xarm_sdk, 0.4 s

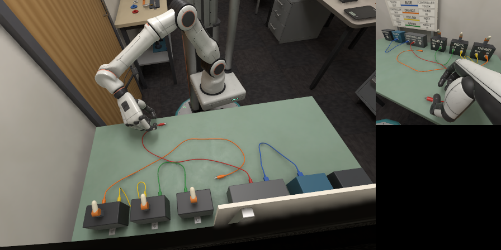R 340 -399 50, 6 52 -85, 99 -10 1, 12, tips 24 43 155, 25 91 157, 9 62 105, -14 57 94, -30 55 85. Base. Camera 885 -325 748, -56 8 -82, 27 96 -9
arm.set_servo_cartesian([339.7, -398.9, 50.1, 179.1, -31.4, 84.7])
arm.set_gripper_position(75)
arm.move_thumb(24.2, 42.8, 154.9)
arm.move_index(24.7, 90.8, 156.8)
arm.move_middle(8.7, 61.6, 104.9)
arm.move_ring(-13.9, 57.3, 94.1)
arm.move_little(-30.0, 55.1, 84.8)
base.move(0.0, 0.0, 0.0)

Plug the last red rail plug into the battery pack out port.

arm.set_servo_cartesian([323.8, -404.7, 26.5, 179.7, -31.8, 87.0])
arm.set_gripper_position(73)
arm.move_thumb(24.2, 43.2, 154.9)
arm.move_index(24.6, 90.6, 156.7)
arm.move_middle(8.6, 61.7, 105.1)
arm.move_ring(-14.0, 57.2, 93.3)
arm.move_little(-29.7, 55.0, 84.8)
